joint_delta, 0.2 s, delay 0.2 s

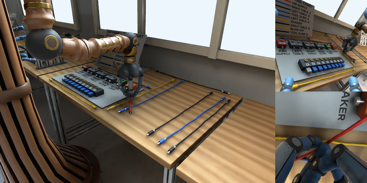R joints -42 -20 36 105 8 -92 48, 398 -315 32, -5 -6 -100, 76 -65 0, 3, tips 0 -11 178, -26 0 114, 0 11 179, 12 0 157. L joints 13 -56 33 98 126 -90 34, 122 296 244, 84 -55 2, -19 -26 95, 195, tips 0 110 179, 110 0 179, 0 -110 179, -110 0 179. Torso joints 622. Camera -220 -1006 505, 63 64 -44, 72 -70 0

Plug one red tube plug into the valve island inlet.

R502497498508501496501497t500506497i499500501m500498499r502500498
